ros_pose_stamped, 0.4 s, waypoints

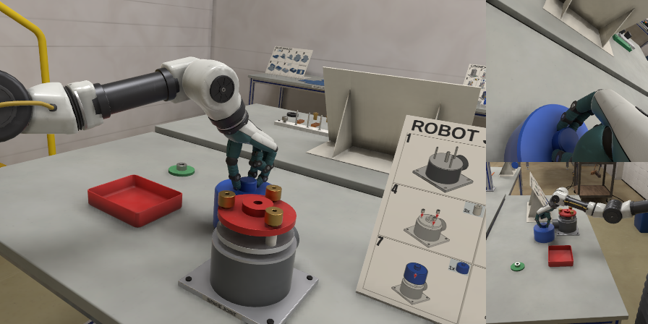R 669 -498 96, 0 0 -100, 97 -26 0, 25, tips 15 25 124, 24 62 125, 6 68 125, -10 44 55, -22 42 51. Base. Camera 79 -901 387, 77 54 -33, 60 -80 8
pose: {position: {x: 0.6691, y: -0.4976, z: 0.0965}, orientation: {x: 0.793, y: 0.609, z: 0.000, w: 0.000}}
gripper: {position: 0.0252}
thumb: {thumb_x: 0.0148, thumb_y: 0.0250, thumb_z: 0.1240}
index: {index_x: 0.0243, index_y: 0.0625, index_z: 0.1253}
middle: {middle_x: 0.0056, middle_y: 0.0679, middle_z: 0.1245}
ring: {ring_x: -0.0100, ring_y: 0.0436, ring_z: 0.0555}
little: {little_x: -0.0224, little_y: 0.0420, little_z: 0.0509}
base: {forward: 0.0000, left: 0.0000, turn_left: 0.000}

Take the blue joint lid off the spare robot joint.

pose: {position: {x: 0.6677, y: -0.4975, z: 0.0981}, orientation: {x: 0.793, y: 0.609, z: 0.001, w: 0.001}}
gripper: {position: 0.0106}
thumb: {thumb_x: 0.0188, thumb_y: 0.0640, thumb_z: 0.1070}
index: {index_x: 0.0202, index_y: 0.0411, index_z: 0.1164}
middle: {middle_x: 0.0056, middle_y: 0.0479, middle_z: 0.1145}
ring: {ring_x: -0.0101, ring_y: 0.0436, ring_z: 0.0554}
little: {little_x: -0.0226, little_y: 0.0423, little_z: 0.0509}
base: {forward: 0.0000, left: -0.0001, turn_left: 0.000}
